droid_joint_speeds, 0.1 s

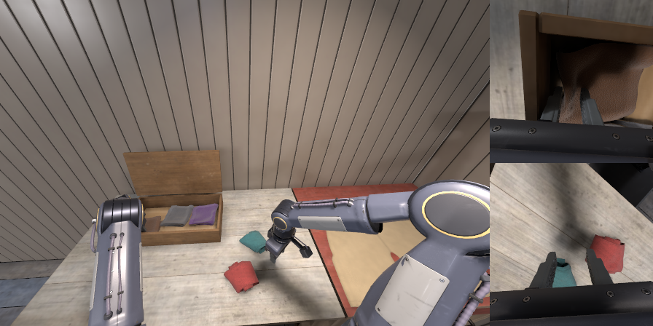R joints 9 23 28 122 -39 51 7, 361 -150 182, 0 0 -100, -65 76 0, 42. L joints 9 64 -44 57 28 55 -132, 581 471 48, 7 0 -100, 100 -1 7, 25. Torso joints 564. Base. Camera 62 -6 796, 83 -6 -56, -8 -100 0

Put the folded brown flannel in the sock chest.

[0.00, 0.00, 0.00, 0.00, 0.00, 0.00, 0.00, 0.62, -0.06, -0.14, -0.03, 0.00, -0.07, 0.13, 0.04, 0.77, 0.000, 0.000, 0.000, 0.00]
